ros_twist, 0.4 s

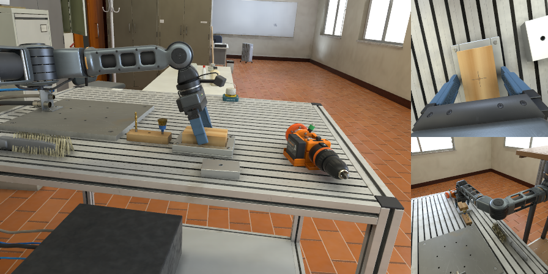R 768 -470 44, -3 -34 -94, -100 10 0, 94. Camera -102 -499 343, 94 3 -33, 5 -100 4

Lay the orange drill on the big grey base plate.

twist: {linear: {x: -0.010, y: -0.018, z: 0.089}, angular: {x: 0.01, y: -0.05, z: -0.10}}
gripper: {position: 0.094}
